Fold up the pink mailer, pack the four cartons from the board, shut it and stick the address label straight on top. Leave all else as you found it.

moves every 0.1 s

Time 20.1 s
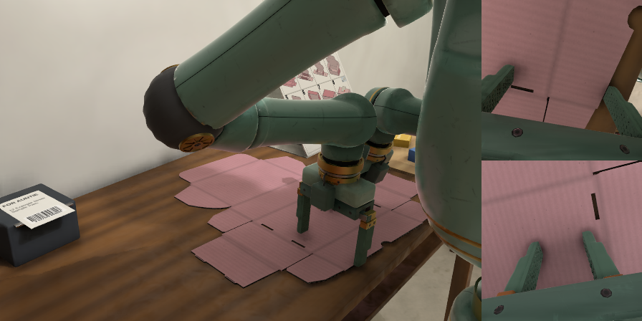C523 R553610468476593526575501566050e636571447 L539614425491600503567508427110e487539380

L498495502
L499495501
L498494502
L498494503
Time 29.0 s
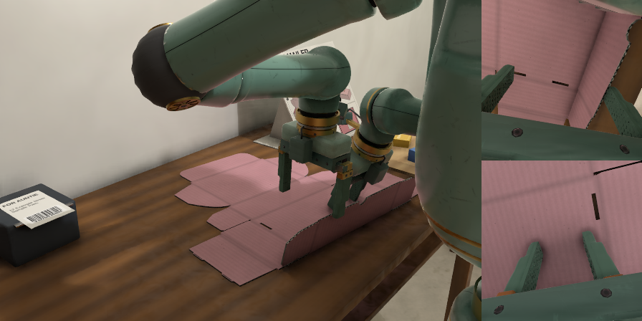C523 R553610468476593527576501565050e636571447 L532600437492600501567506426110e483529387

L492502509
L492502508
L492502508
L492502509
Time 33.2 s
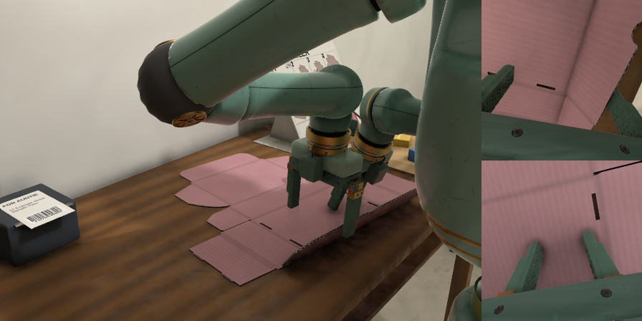C523 R553610468476593527576501565050e636571447 L536606432492600501568507427110e485533385

R500502499 L501500499
R499501500 L502500498
R496500502 L502500497
R492500507
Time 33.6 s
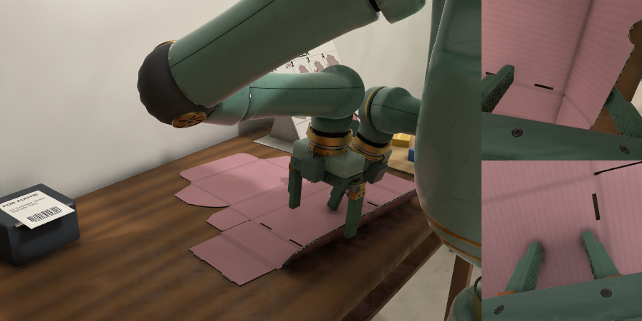C523 R552610468476594526575501566050e635571447 L536606432492600501568507427110e485534385

R489500511
R492503509
R496505505
hold
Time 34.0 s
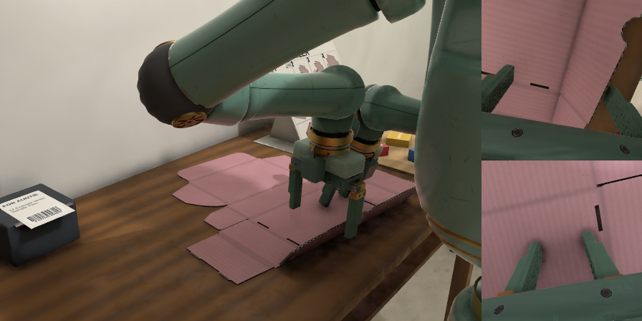C523 R549610471476594525575501566050e632570449 L536606432492600501568507427110e485534385

hold
hold
hold
R500506501
R499507501
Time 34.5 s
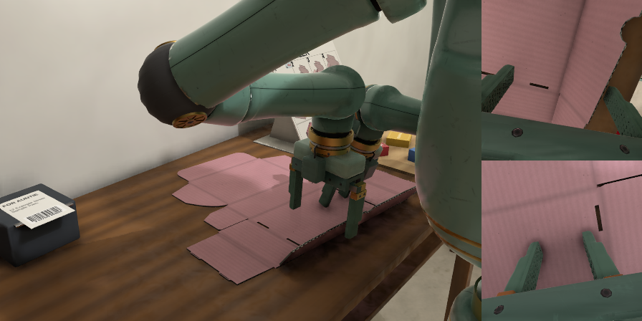C523 R549610472476594525575501566050e632570449 L536606432492600501568507427110e485534385

hold
R500508501
hold
R500509501
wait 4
R499508501 L498497507500501500500
L495495514500502500500
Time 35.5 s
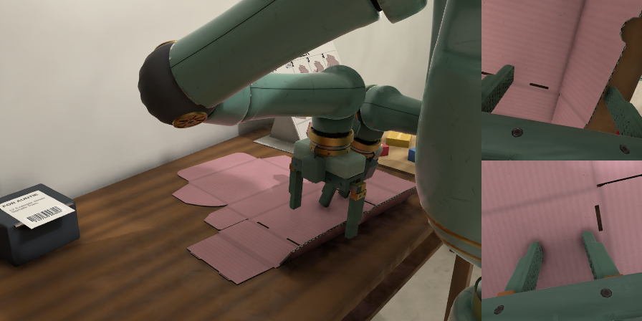C523 R549610471476594526575501566050e632570449 L536605432492600502567507426110e485533386

L493494516
L491494513
L490495513
L489496512
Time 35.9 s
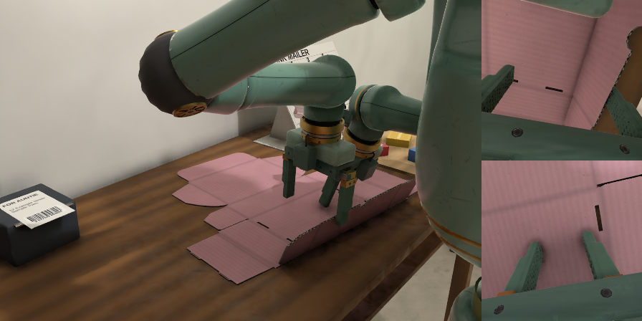C523 R549610472476594526575501566050e631570449 L533603438492600501566507425110e485531388

L489497513
L490498512
L491499511
L491499510
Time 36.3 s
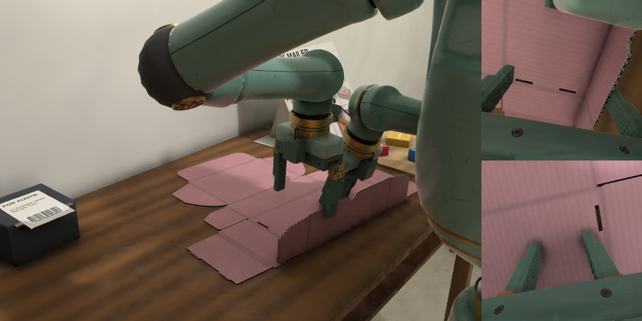C523 R549610472476594526575501566050e631570449 L529602442492600501566506425110e485530389

R500508501 L491500511
L491501511
L492503510
R500509501 L492504510
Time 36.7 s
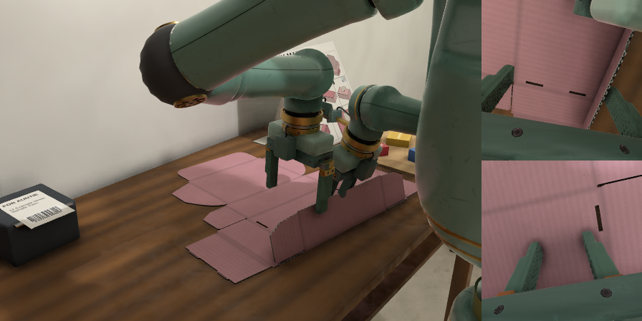C523 R549610472476594526575501566050e631570449 L526602446492600501566507425110e485529391

L492505509
L492506509
L493507508
L493507508
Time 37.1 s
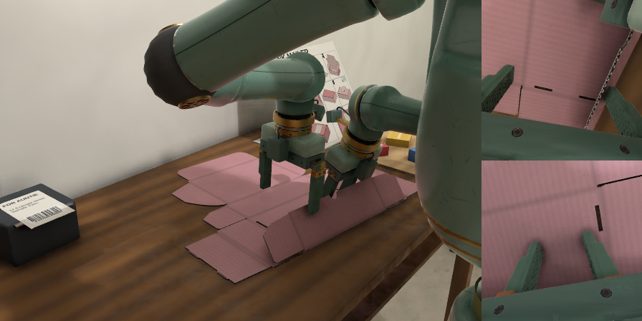C523 R549610472476594526575501566050e631570449 L523604449492600501566506425110e486530392

L494508507
L495508507
L495508506
L495508506
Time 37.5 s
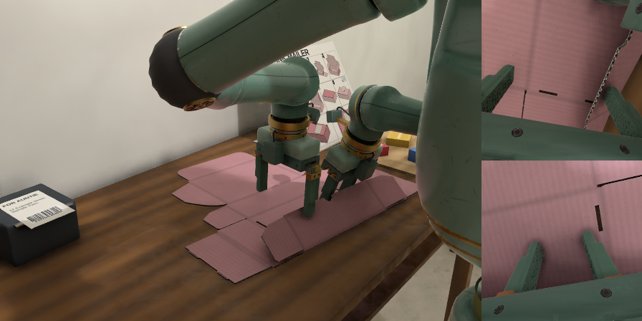C523 R549610472476593526575501566050e631570449 L522606451493600500566505425110e487531392

L495509506
L495510506
hold
hold
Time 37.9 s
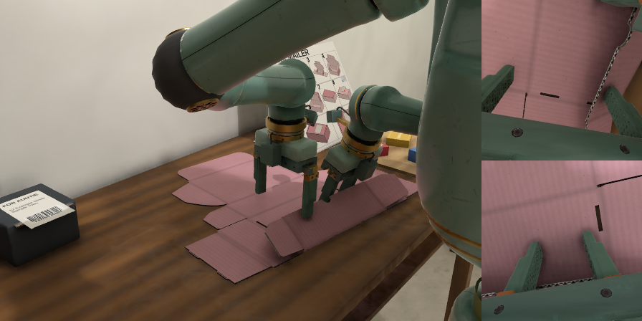C523 R549610472476593526575501566050e631570449 L522608451494600499566503425110e488531393

hold
hold
hold
hold
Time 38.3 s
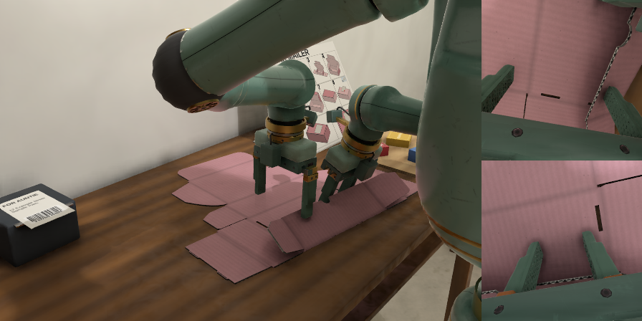C523 R549610472476593526575501566050e631570449 L521608451494600499566504425110e488532393

hold
hold
hold
hold
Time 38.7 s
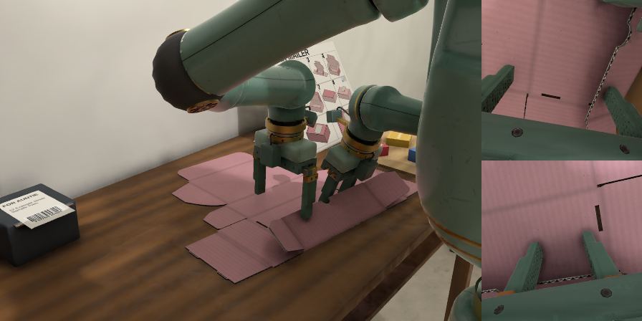C523 R549610472476593526575501566050e631570449 L521608452493600500566504425110e488532393

hold
hold
hold
hold
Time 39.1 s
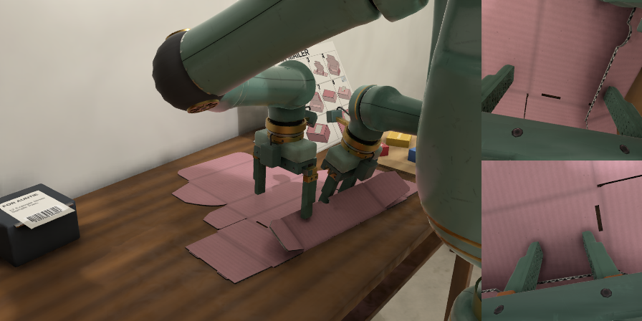C523 R549610472476593526575501566050e631570449 L521608452493600500566504425110e488532393

hold
hold
hold
hold
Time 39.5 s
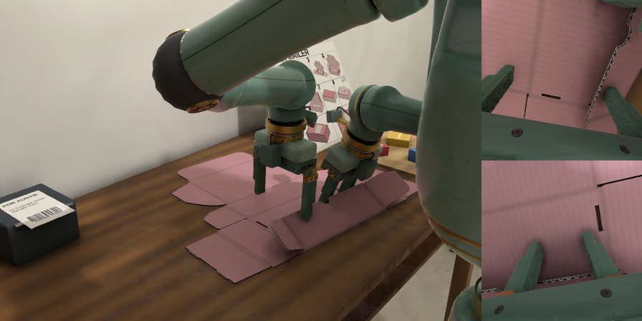C523 R549610472476593526575501566050e631570449 L521608452493600500566504425110e488532393

hold
hold
hold
hold
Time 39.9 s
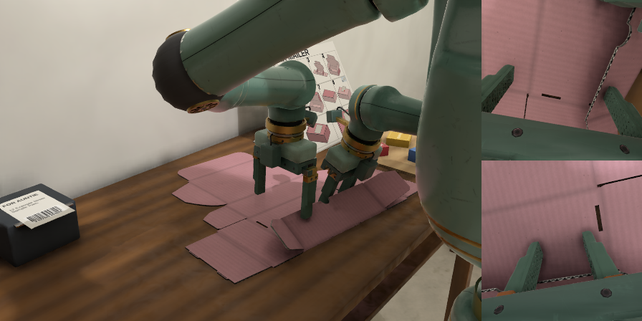C523 R549610472476593526575501566050e631570449 L521608452493600500566505425110e488532393

hold
hold
hold
hold
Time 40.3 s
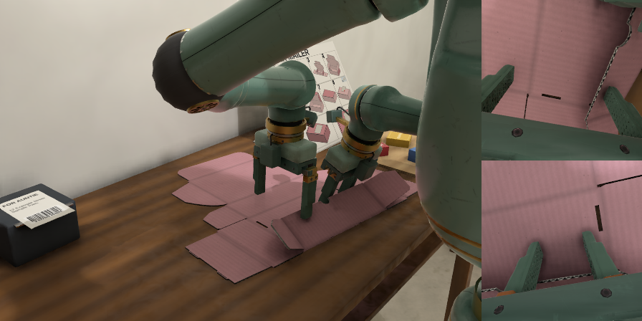C523 R549610472476593526575501566050e631570449 L521608452493600500566505425110e488532393

hold
hold
hold
hold
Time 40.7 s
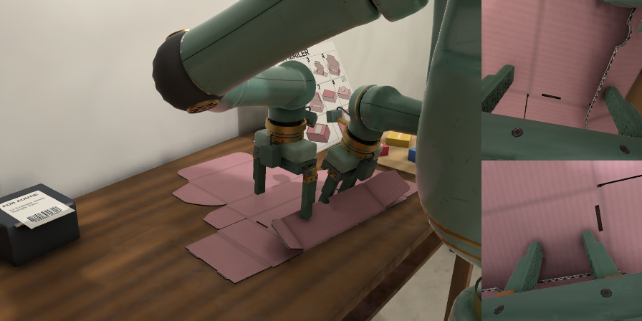C523 R549610472476593526575501566050e631570449 L521608452493600500566505425110e488532393

hold
hold
hold
hold
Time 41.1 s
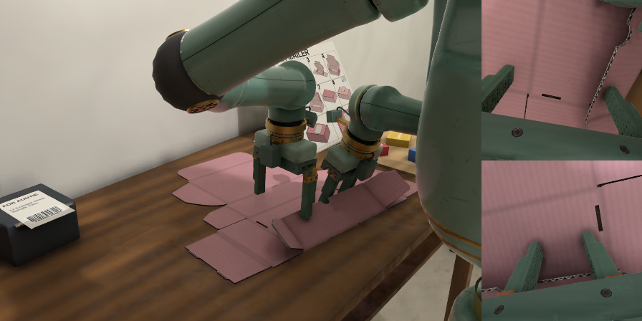C523 R549610472476593526575501566050e631570449 L521608452493600500566505425110e488532393

hold
hold
hold
L499501501
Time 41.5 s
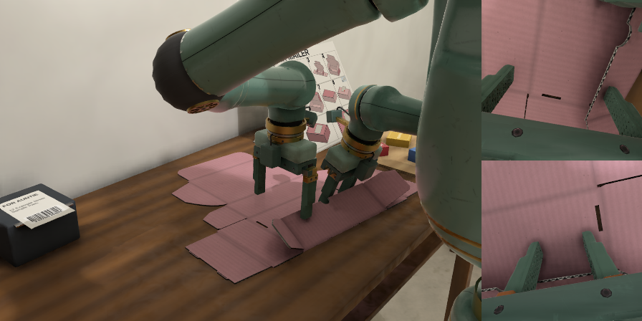C523 R549610472476593526575501566050e631570449 L521608452493600500566505425110e488532393

L501497499
L502495497
L503494496
L504493495
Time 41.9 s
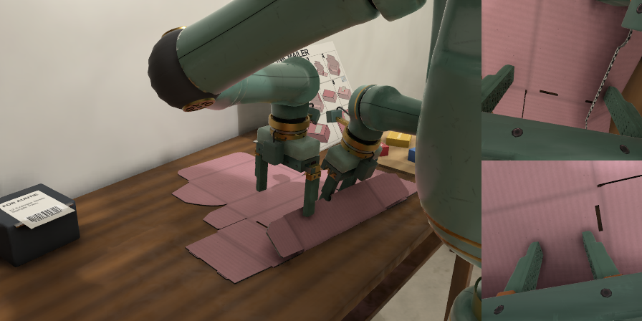C523 R549610472476594526575501566050e631570449 L522606450492600501566506425110e487531392

L506492493
L507493492
L508494492
L508496491
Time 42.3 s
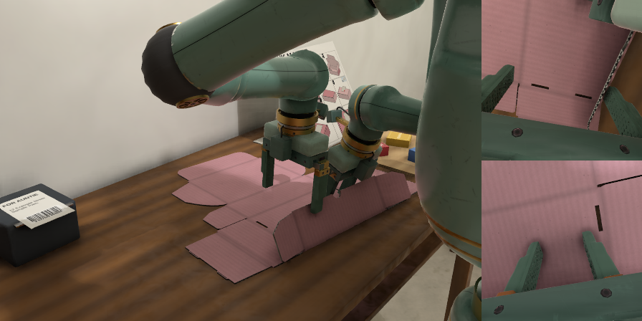C523 R549610472476594526575501566050e631570449 L525603447492600502566507426110e485530391

L508496490
L509498490
L509500490
L508502490
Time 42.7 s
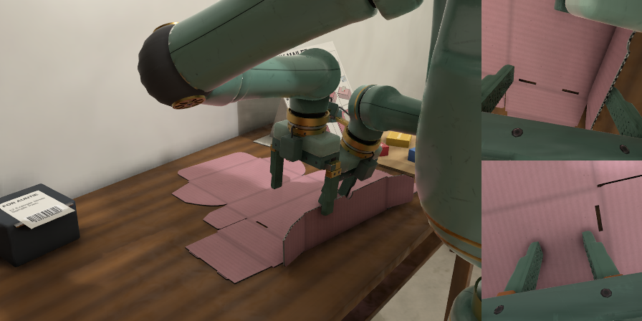C523 R549610472476594526575501566050e631570449 L529602443491600502566507426110e484530389

L508502490
L508502491
L507503492
L504502495
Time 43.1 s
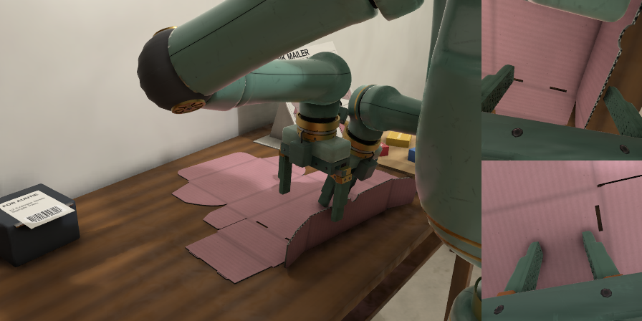C523 R549610472476594526575501566050e631570449 L532602439491600502566507426110e485531388

hold
hold
hold
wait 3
L499501502
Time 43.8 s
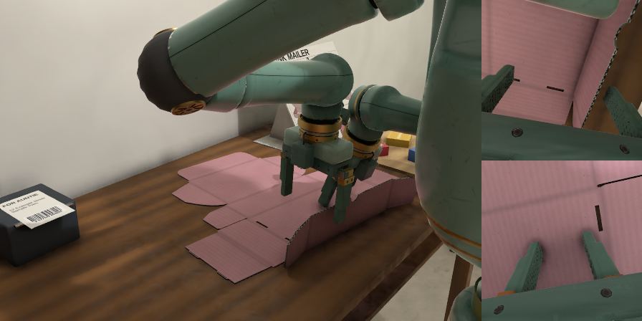C523 R549610472476594526575501566050e631570449 L533602438491600502566507426110e485531388

hold
hold
hold
L499491493499500499489
L497483485498500498472
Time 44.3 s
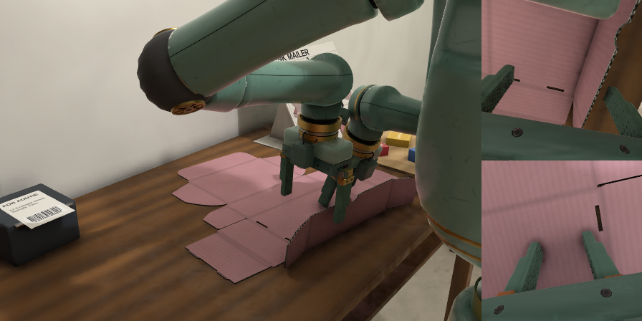C523 R549610472476594526575501566050e631570449 L533601437492600501566506425106e484530388

L496481479498500498500
L496486475498500498479
L498492472
L498496470499500500481
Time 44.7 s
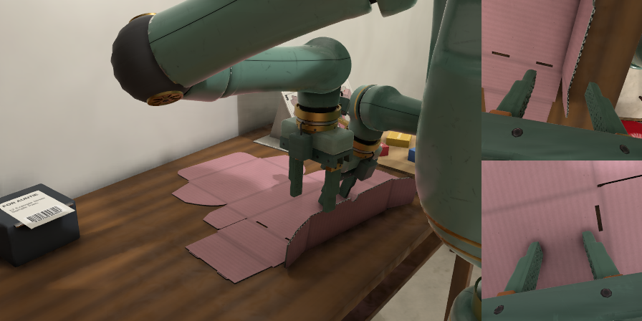C523 R549610472476594526575501566050e631570449 L531595428494600500567503425061e479526380

L498500469499500500500
L498504469499500500486
L498509472
L498513476500500500494
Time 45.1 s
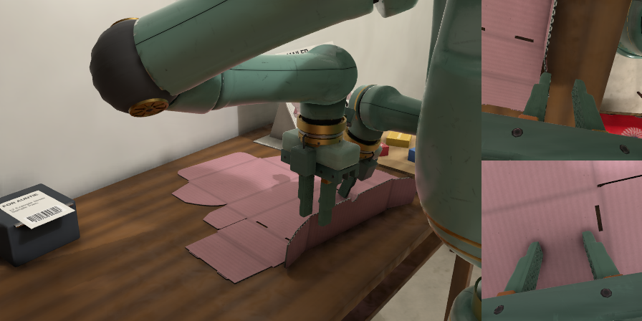C523 R549610472476594526575501566050e631570449 L531596414494600499566503425028e477526370

L498519481
L498525487
L499529493
L499530496
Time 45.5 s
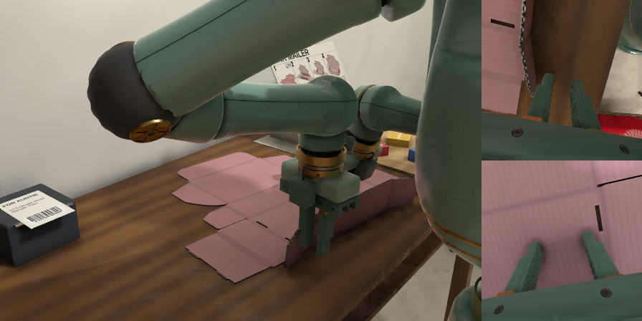C523 R549610472476594526575501566050e631570449 L530604408494600499567503425022e478531363

L499519498
L499507499500500500503
hold
L500500501500500500496
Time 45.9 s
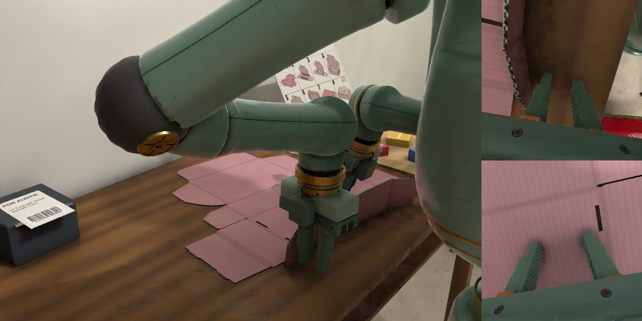C523 R549610472476594526575501566050e631570449 L530611407494600499566503425025e479533362

hold
hold
hold
L494500506
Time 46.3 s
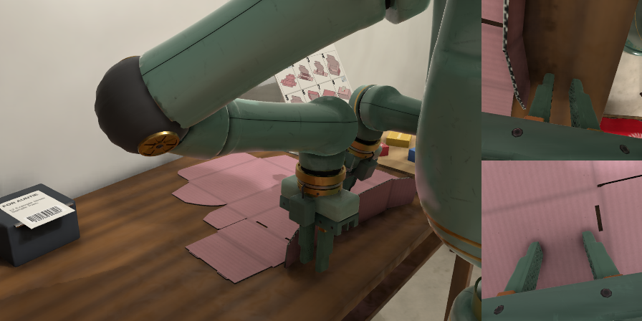C523 R549610472476594526575501566050e631570449 L530611407494600499566503425020e479533362

L488500511499500500508
L486500513
L487500513500500500514
L489500514
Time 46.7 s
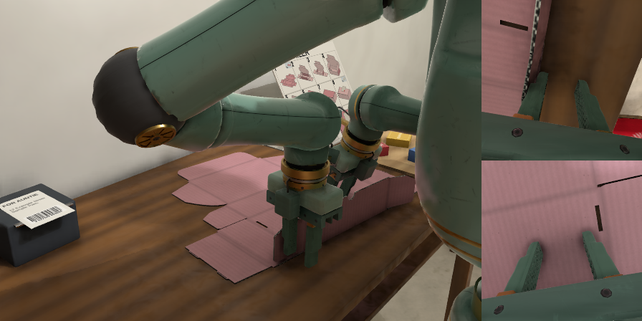C523 R549610472476594526575501566050e631570449 L525611412494600499566503425034e479531364

L492500514500500499506
L495500514
L497499515
L500500518500500501503
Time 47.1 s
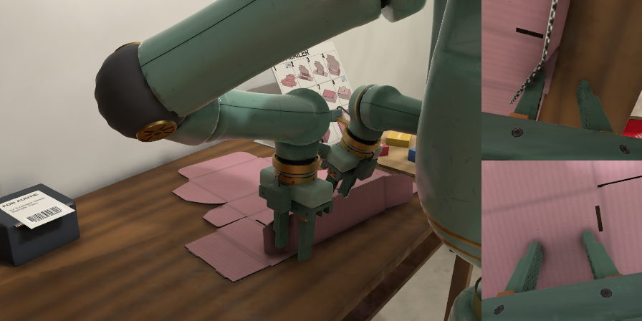C523 R549610472476593526576501565049e632570449 L523611417495600498567502426041e479531367

L503501521
L507501522501501499500
L510500523
R499509493 L514500524
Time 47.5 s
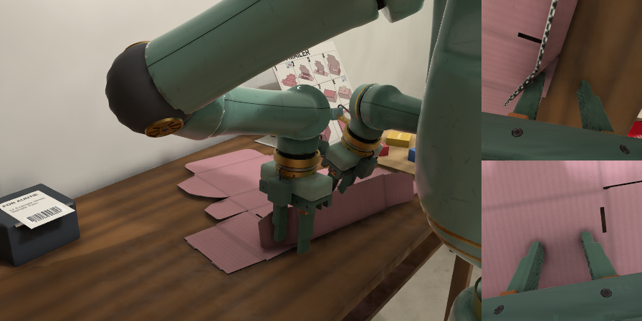C523 R549610473475593527576501565047e632570450 L524611422493600497568503427040e480532372

R499510492 L517500525
L517501521
L518500519501503498503
R500500502500500500503 L496499496500500500503
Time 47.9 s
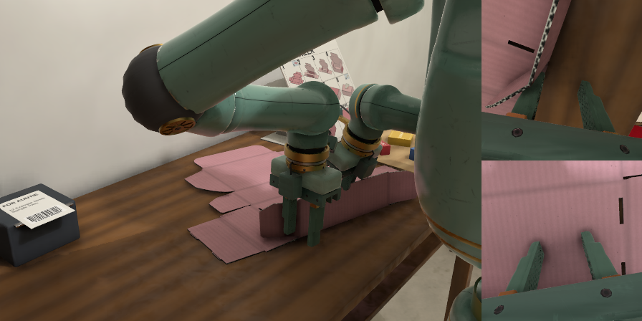C523 R549610473475593527576501565049e632570450 L528611427493600497569502427043e482533379

R500500501500500500503 L491499493500500500497
R500500502500500500497
hold
R500500500500500500500
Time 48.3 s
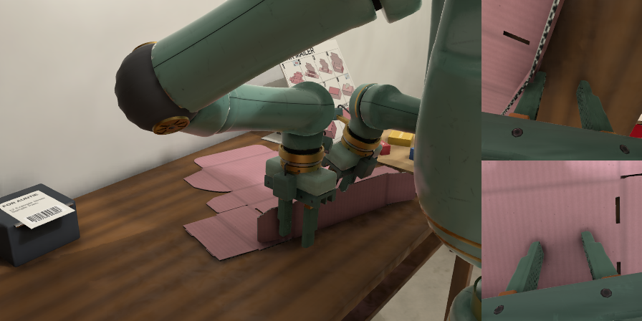C523 R549610474475593527576502565048e632570450 L525611426493600497569503427039e481532376

R500500500
hold
R501499499500501500500 L502497495
R501499499500503500504 L504492489
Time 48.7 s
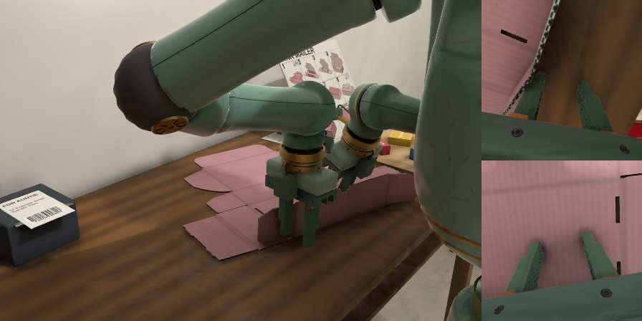C523 R549610474475593527577501564048e632570450 L526610424493600497568502427039e481532376

R501498499500505499500 L505487486
R501498498499505499500 L504485487
R501499498499505500500 L502483490
R501499499500505500504 L501481493500500500503
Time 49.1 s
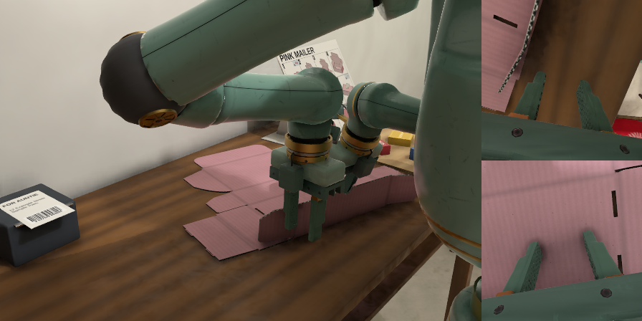C523 R549609473478593528581502558056e630571447 L527603419493600497568503427041e479529373

R501499499500505499500 L499480494
R501499499500505499515 L497481495500500501515
R503499497 L493483495501500502500
R506499494500501500514 L490486495503501502525
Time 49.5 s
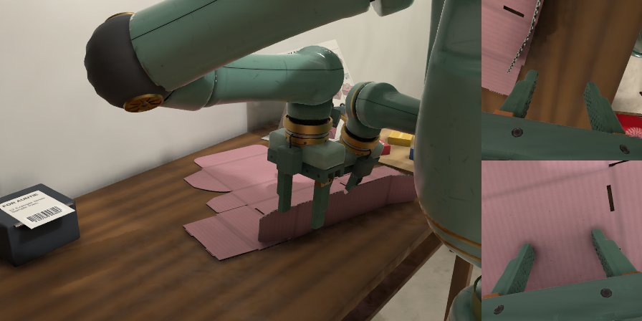C523 R550609472480594529584501554083e629571444 L525596417491600499568505427071e476525371

R507499492 L487489495504501503500
R507500492500501500505 L484492494505501504528
R506502495 L481495494507500505500
R504504496 L479496494508500506500
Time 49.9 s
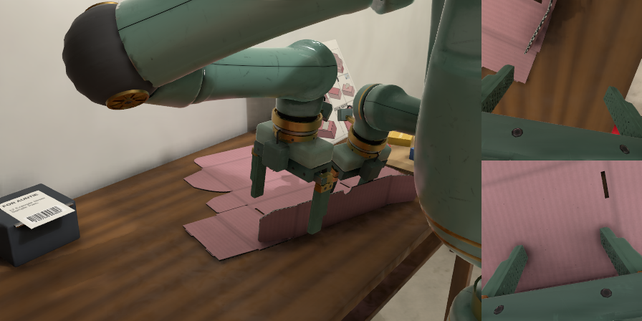C523 R553609470481594529585501553090e632571442 L518593415486599508567516428110e474521362

R502504498 L485497496505501504500
R501502499 L494499498502501502500
hold
L500500500
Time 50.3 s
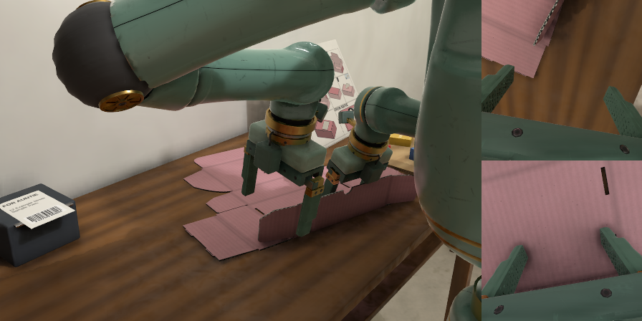C523 R553610469481594529585501553090e633571442 L515592415483598511566520427110e473521358

hold
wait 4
L501500499
hold
hold
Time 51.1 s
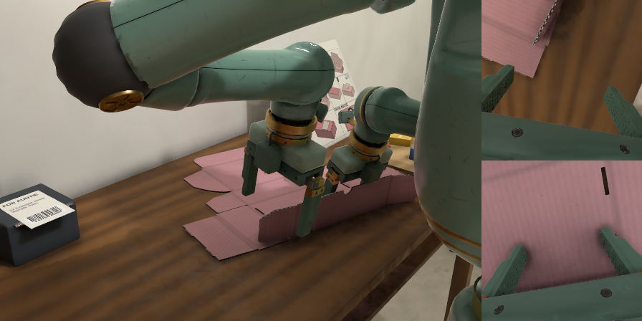C523 R553610469481594529585501553090e633571442 L515593414483598511566520427110e473521358

hold
R500500500
R500503500
R500505500
R501507500
hold
R501506500
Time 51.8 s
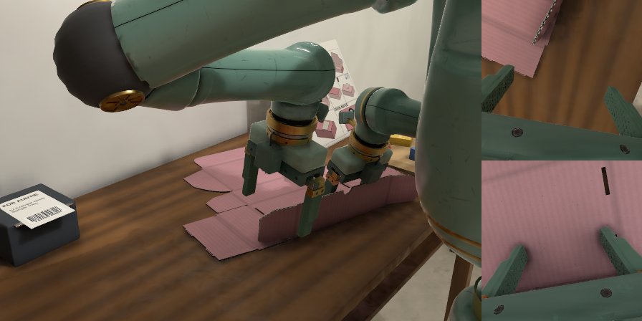C523 R553610469480593530585501553089e633571442 L515593414483598511566520427110e473521358

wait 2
R500505499
R500505496500498499500
R500506493499497500500
R499506490499496500500
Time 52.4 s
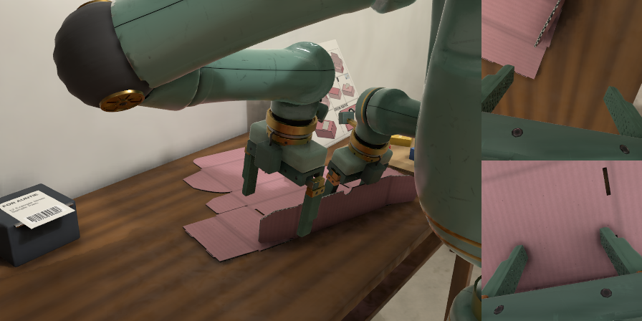C523 R553610468479593529583501555090e633571442 L515593414483598511566520427110e473521358

R499506489499496499500
R499506489499496499500
R500505489499496499500
R500505489499496499500
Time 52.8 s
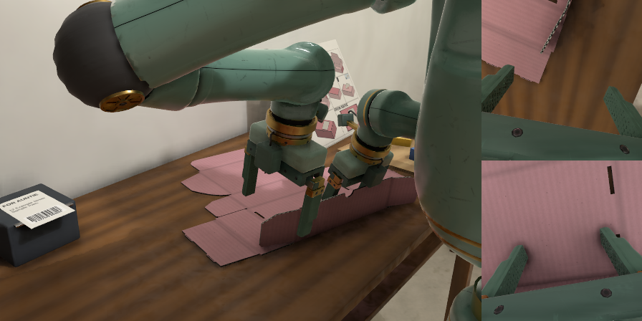C523 R552610465478593529581501559089e634571441 L515593414483598511566520427110e473521358

R500505489499496499500
R500505489499496499500
R500506489499495499500
R500506489499495499500
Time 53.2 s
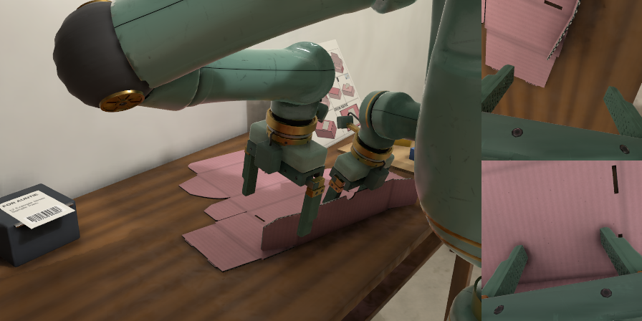C523 R552610462476593527578501563090e634571441 L515593414483598511566520427110e473521358

R500506489499496499500
R500506489499496499500
R500506490499496499500
R500506492
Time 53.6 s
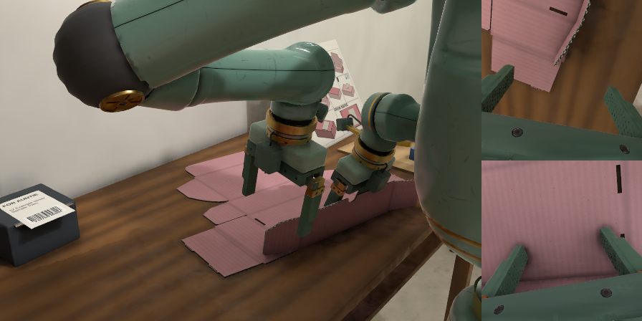C523 R551610459475593527575501566089e635571440 L515593414483598511566520427110e473521358

hold
hold
R501505497
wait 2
R501506498
R501508498
R501510498
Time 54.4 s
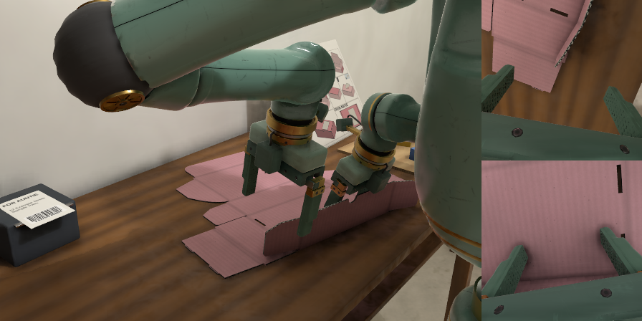C523 R551610459475593526575501566090e635571440 L515592414483598511566520427110e473521358

R501511498
R501512498
hold
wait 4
L493501511502502501500
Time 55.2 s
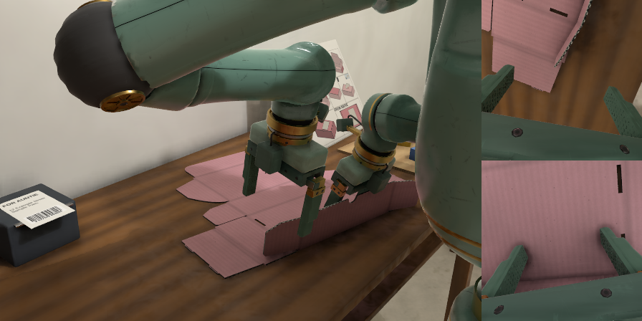C523 R551610459475593527575501566090e635571440 L515593414483598512566520427110e473521358

L487504521503504502500
L484506524503505502500
L485508522503504502500
L488512517503503502500
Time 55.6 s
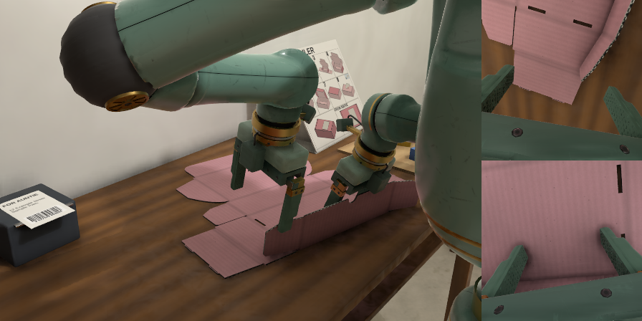C523 R551610459475593526575501566090e635571440 L509596424481597517560525424110e474521360

L491517513502502501500
L495522508
L497526506501501500500
L497528504
